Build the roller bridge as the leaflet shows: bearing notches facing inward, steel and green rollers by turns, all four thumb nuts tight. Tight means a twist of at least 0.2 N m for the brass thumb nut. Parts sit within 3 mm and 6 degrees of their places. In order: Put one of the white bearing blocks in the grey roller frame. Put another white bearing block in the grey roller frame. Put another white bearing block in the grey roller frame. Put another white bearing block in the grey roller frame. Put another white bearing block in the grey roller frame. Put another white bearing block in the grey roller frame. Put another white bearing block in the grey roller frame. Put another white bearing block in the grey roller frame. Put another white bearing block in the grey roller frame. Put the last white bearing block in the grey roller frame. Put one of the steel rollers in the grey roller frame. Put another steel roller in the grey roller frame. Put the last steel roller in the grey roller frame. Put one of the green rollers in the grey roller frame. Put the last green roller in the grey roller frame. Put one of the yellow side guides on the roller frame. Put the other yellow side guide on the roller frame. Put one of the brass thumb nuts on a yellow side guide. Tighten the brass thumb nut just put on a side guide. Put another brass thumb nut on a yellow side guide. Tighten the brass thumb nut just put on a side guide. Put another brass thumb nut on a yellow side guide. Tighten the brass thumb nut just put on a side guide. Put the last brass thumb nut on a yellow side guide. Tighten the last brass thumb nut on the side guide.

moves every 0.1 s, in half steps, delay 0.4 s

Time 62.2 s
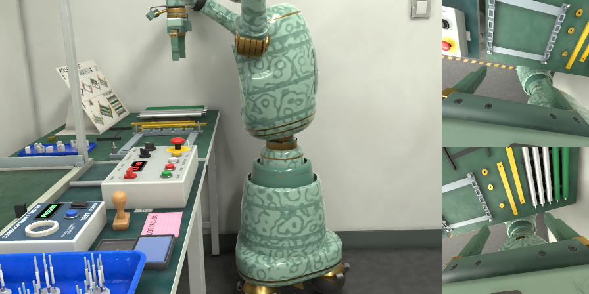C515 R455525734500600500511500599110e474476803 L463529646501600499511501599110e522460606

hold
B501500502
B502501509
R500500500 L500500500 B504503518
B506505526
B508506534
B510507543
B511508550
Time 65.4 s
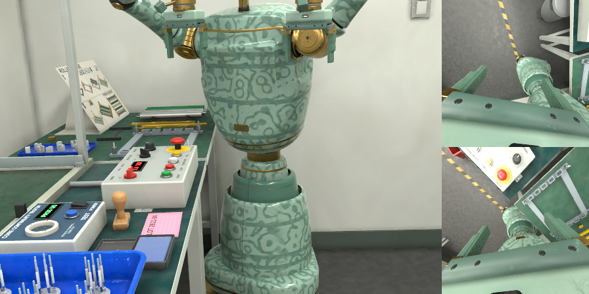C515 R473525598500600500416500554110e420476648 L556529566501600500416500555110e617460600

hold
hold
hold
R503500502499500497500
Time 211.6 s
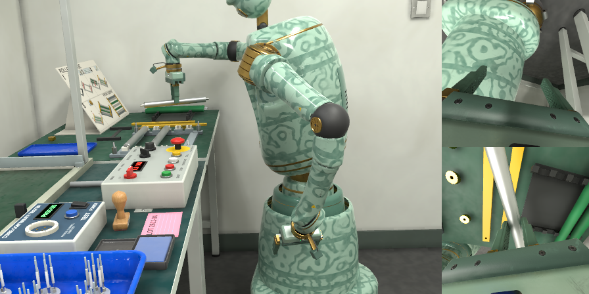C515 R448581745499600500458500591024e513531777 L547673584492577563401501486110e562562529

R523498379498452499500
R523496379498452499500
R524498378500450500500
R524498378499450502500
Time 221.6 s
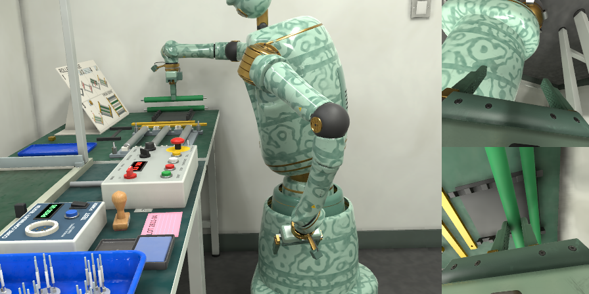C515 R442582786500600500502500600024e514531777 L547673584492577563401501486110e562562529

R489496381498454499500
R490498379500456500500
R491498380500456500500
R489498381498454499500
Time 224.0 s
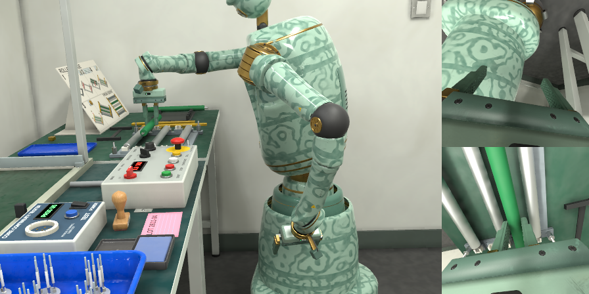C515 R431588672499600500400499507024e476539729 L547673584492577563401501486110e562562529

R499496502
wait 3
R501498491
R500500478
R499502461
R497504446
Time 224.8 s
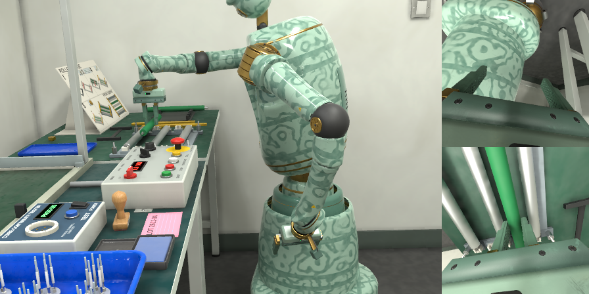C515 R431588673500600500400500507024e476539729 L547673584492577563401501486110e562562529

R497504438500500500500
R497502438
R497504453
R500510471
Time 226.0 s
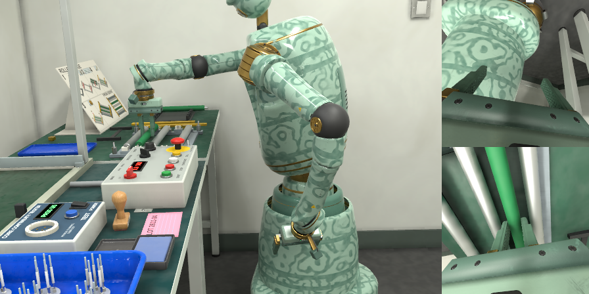C515 R430595654500600500400500507024e474542711 L547673584492577563401501486110e562562529

R500502500500500500515
R500502500500500500506
hold
hold
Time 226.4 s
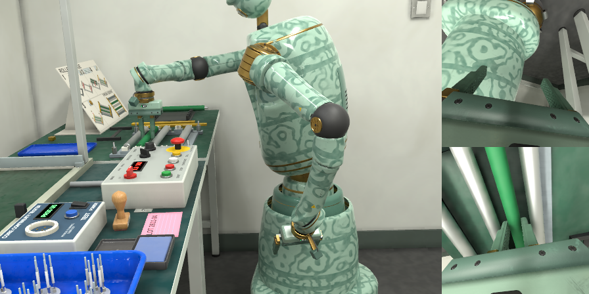C515 R430596654500600500400500507024e474543711 L547673584492577563401501486110e562562529

R502488501
R502472501
R503458509500504500500
R506446523500508500500
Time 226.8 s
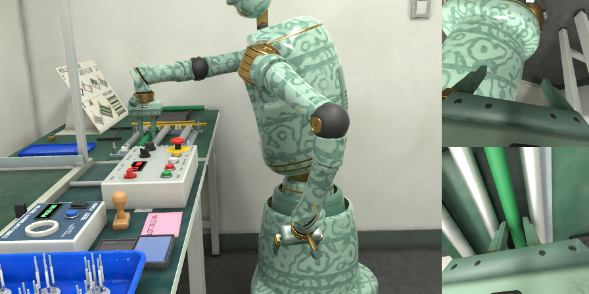C515 R430597654500600500400500507030e474543711 L547673584492577563401501486110e562562529

R511452550500514500500
R519474581501524498500
R524492603499532497500
R526498614498536499500
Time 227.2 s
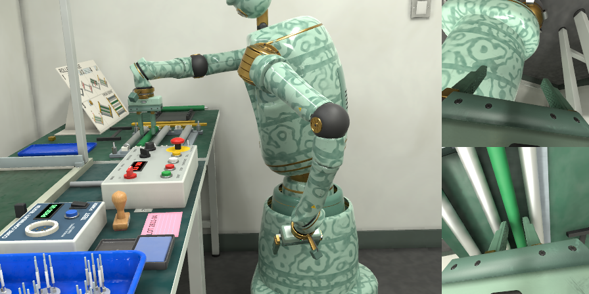C515 R430591655500600500400500508030e474540712 L547673584492577563401501486110e562562529

R528500620501536498500
R528500623501536498500
R528500620501538498500
R529500621501538498500
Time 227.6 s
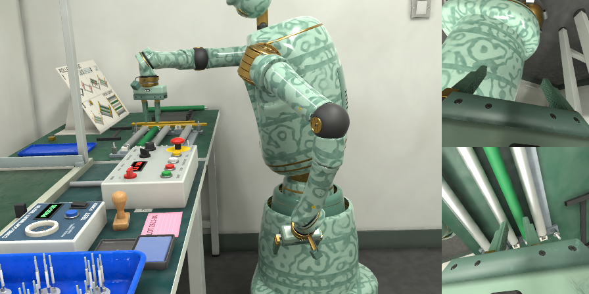C515 R433585671500600500403500525030e476534729 L547673584492577563401501486110e562562529

R530500619501538498500
R529500621499538497500
R528500620499536497500e571504567
R528500620501536498500
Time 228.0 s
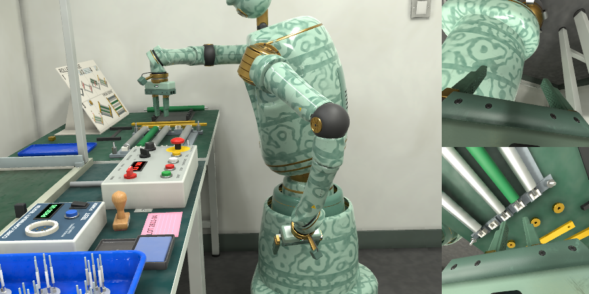C515 R439585697499600500414499551030e486533752 L547673584492577563401501486110e562562529

R526500622501538498500
R526498622501538498500
R526500619502536501500
R525500616502536501500
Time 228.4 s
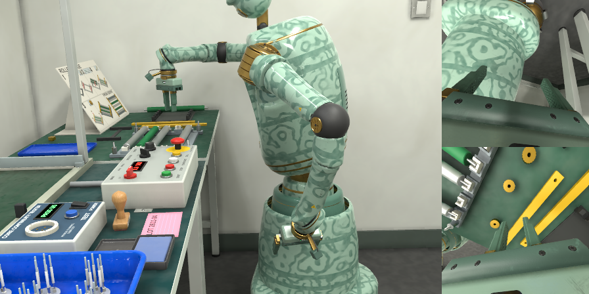C515 R445585724500600499432500573030e502532769 L547673584492577563401501486110e562562529

R527500617501536498500
R527500617501536498500
R526500619500538500500
R526500619502536501500
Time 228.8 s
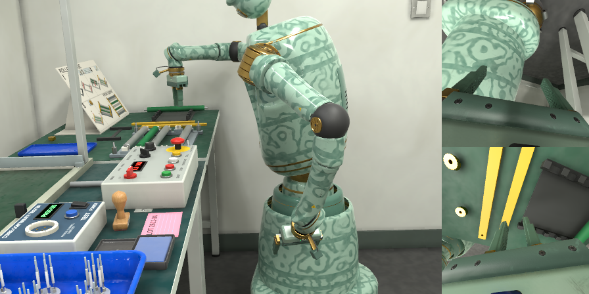C515 R451585750499600499455500589030e517532779 L547673584492577563401501486110e562562529

R526500607503532499500
R522500588501528498500
R513506561502520501500
R507518533502510501500
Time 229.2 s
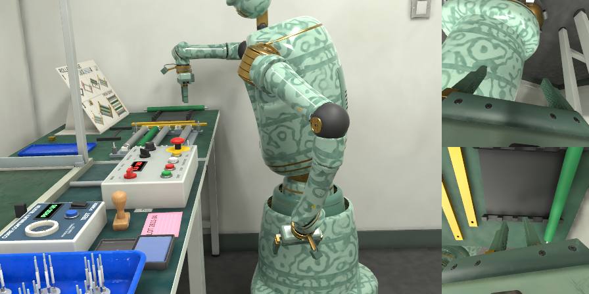C515 R457585777500600499482501598030e528532784 L547673584492577563401501486110e562562529

R503520514
hold
hold
R499498497
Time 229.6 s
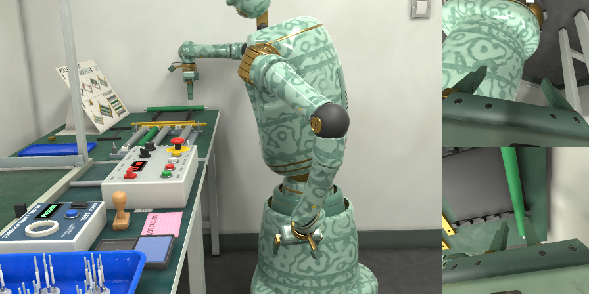C515 R461586796500600499503501600030e532533785 L547673584492577563401501486110e562562529

hold
hold
hold
R501500498
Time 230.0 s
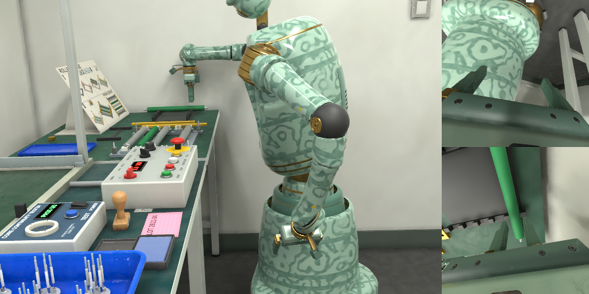C515 R462588798500600500504500600030e532534785 L547673584492577563401501486110e562562529

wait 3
R491500499
R478500500
R458502502
R441502503
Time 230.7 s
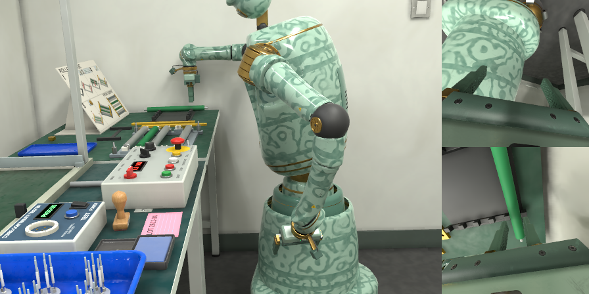C515 R462588798500600500504500600030e532534785 L547673584492577563401501486110e562562529

R437504502500502500500
R441506503
R457510504
R475516503
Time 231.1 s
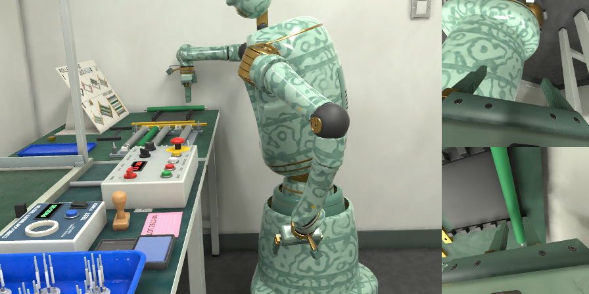C515 R456589798500600499504501600030e527534783 L547673584492577563401501486110e562562529

R490526501
R497530501502500501500
R501524503
R502516501
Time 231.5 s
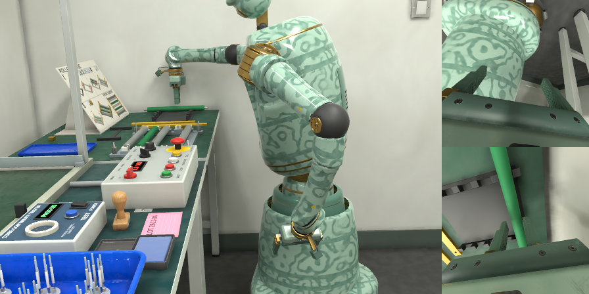C515 R444590798500600499505501600030e513535777 L547673584492577563401501486110e562562529

hold
hold
hold
R500500500500500500485
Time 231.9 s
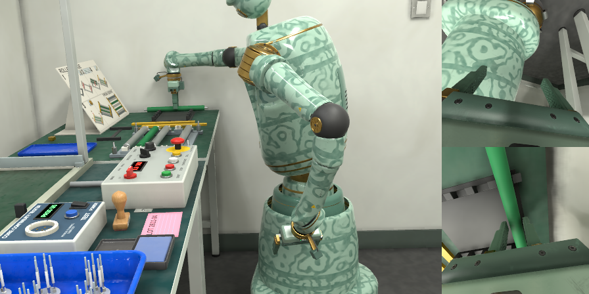C515 R443596799500600500505500600030e511538775 L547673584492577563401501486110e562562529

hold
hold
R501498498
hold
hold
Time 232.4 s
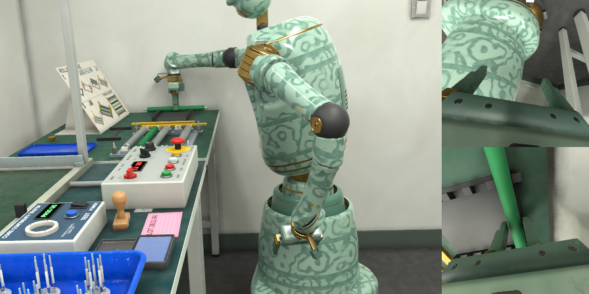C515 R443597799500600500505500600024e511539775 L547673584492577563401501486110e562562529

R500488500
R500474500
R501450498e503472502
R502432497
R502434494500498500500
R501450484500494500500
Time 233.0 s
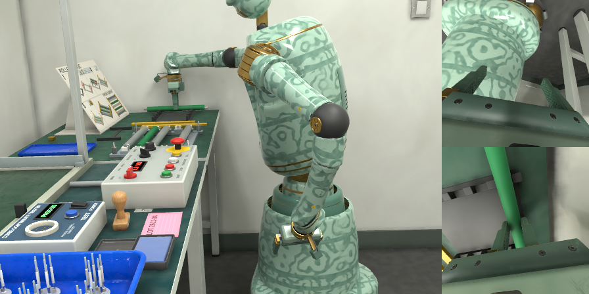C515 R443596799500600500505500600024e511538776 L547673584492577563401501486110e562562529

R503470459500486500500
R505486432500476500500
R507494407500468500500
R509496389498462499500
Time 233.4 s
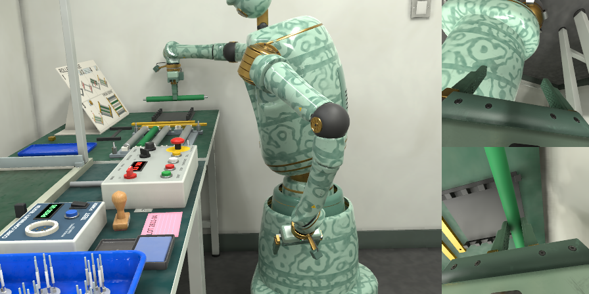C515 R443584797500600500504500600024e511532776 L547673584492577563401501486110e562562529

R508496379498458499500
R508498379498460499500
R510498381498460499500
R510498381498458499500
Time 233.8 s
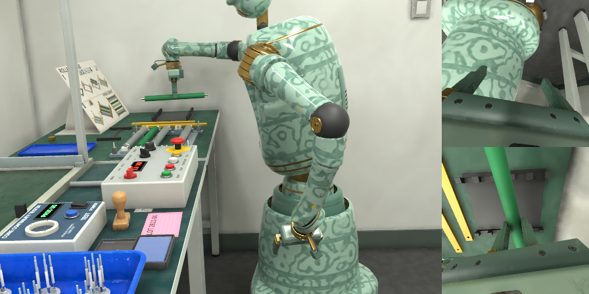C515 R444581781500600501484499599024e516531778 L547673584492577563401501486110e562562529

R510498381497458501500
R507498381498458499500
R507498381500458500500
R508498379500460500500
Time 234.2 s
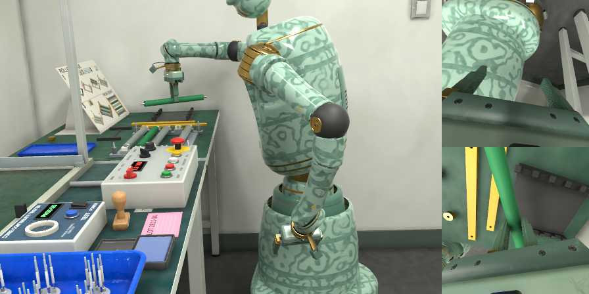C515 R446581755500600501454499589024e515531778 L547673584492577563401501486110e562562529

R510496381498460499500
R509496382497458501500
R509498382499458502500
R509498382500460500500
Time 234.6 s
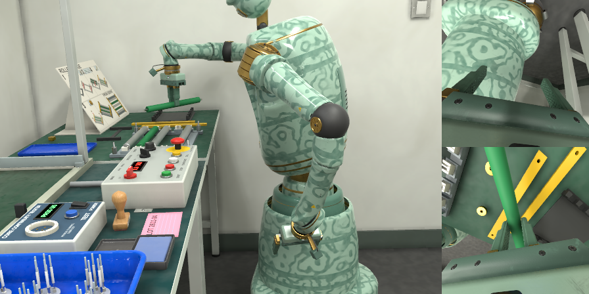C515 R448581729500600501429499570024e507532773 L547673584492577563401501486110e562562529

R507498381498460499500
R508498384498460499500
R509496394499464502500
R507496407499468502500
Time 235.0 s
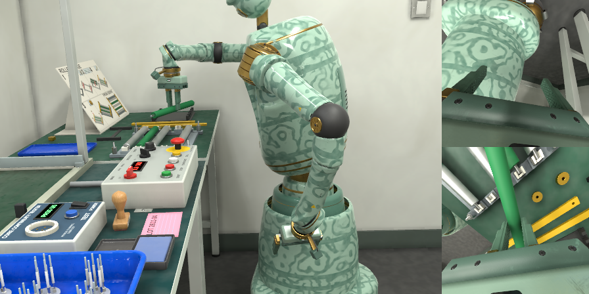C515 R450581703500600501410500544024e494531762 L547673584492577563401501486110e562562529

R505510432497478501500
R504526460497486501500
R501532484
R500528496
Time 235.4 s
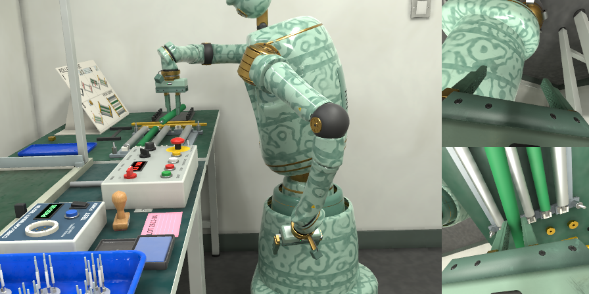C515 R451581679500600501401500517024e483531745 L547673584492577563401501486110e562562529

R502516501
R502502501
hold
hold
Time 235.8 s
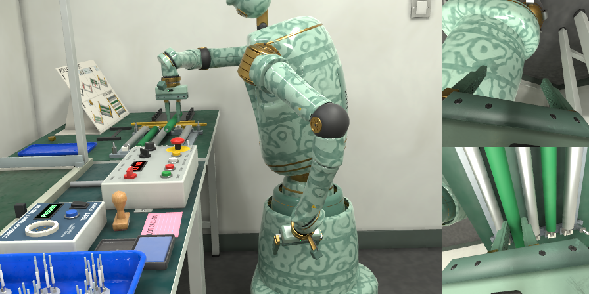C515 R452587671500600499400500507024e479535738 L547673584492577563401501486110e562562529

R501498491
R500500478
R499502461
R499504447
R498504440
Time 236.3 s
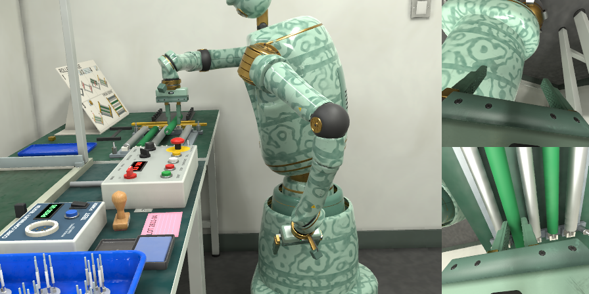C515 R452588671500600499400500507024e479537738 L547673584492577563401501486110e562562529

R497506441
R498508456
R501510472
R501514487
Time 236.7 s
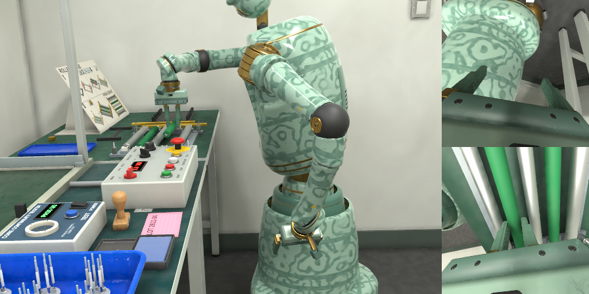C515 R451589663500600500400500508024e477537730 L547673584492577563401501486110e562562529

R500516496e502522494
R500514500
R502512501
R502508501
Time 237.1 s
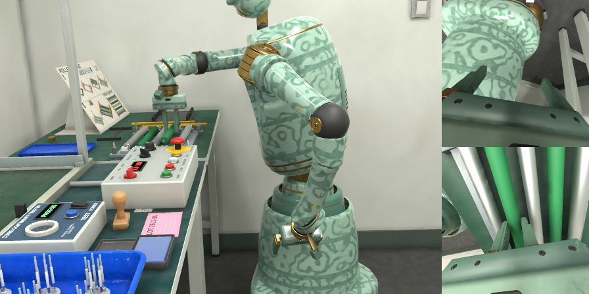C515 R451592653500600500400500508024e475538721 L547673584492577563401501486110e562562529

R500504500
R500502500500500500500
hold
hold
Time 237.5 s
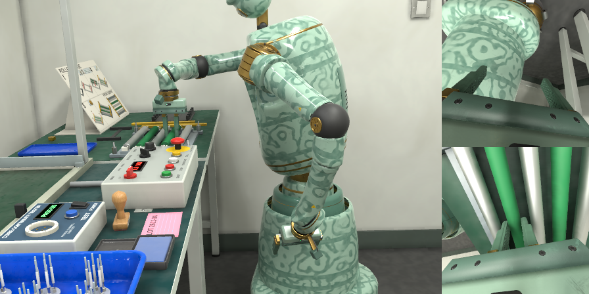C515 R451596652500600499400500507024e475542720 L547673584492577563401501486110e562562529

hold
R502502501500500500515
R502502501500500500506
hold
